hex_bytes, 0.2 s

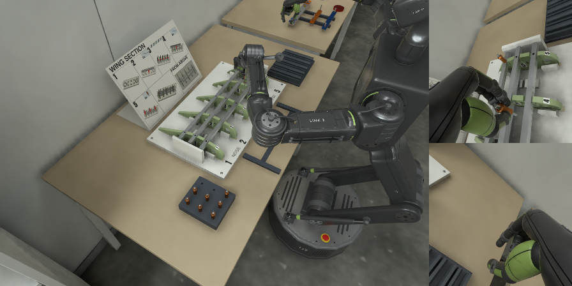R 365 701 1326, 0 100 -1, -90 0 44, 11, tips 15 28 125, 15 65 126, 7 43 74, -10 40 66, -22 39 60. L 131 738 929, -4 100 6, 7 6 -100, 4, tips 16 -36 124, 24 -55 125, 6 -54 125, -10 -43 56, -22 -42 51. Base. Camera 884, 0 78 62, 100 0 0

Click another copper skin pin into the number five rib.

800800800800800800E2A8008008008008008008008008008008008008008008008D15B281E80A7EF82FFFF800800800800800800800800800800800800800800800800800800
